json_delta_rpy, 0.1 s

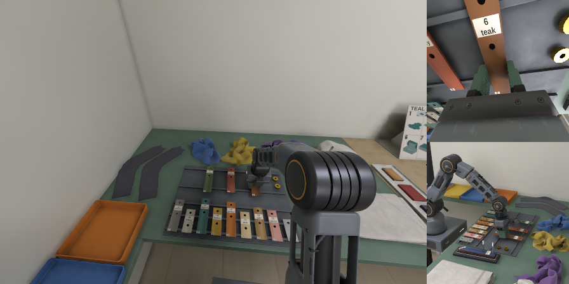R 520 39 35, 12 0 -99, 3 -100 0, 35. Base. Camera 27 176 628, 80 9 -60, 11 -99 0

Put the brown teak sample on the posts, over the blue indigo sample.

{"arm": {"position": {"x": -0.4, "y": -2.5, "z": 10.8}, "grip": 0.32}}
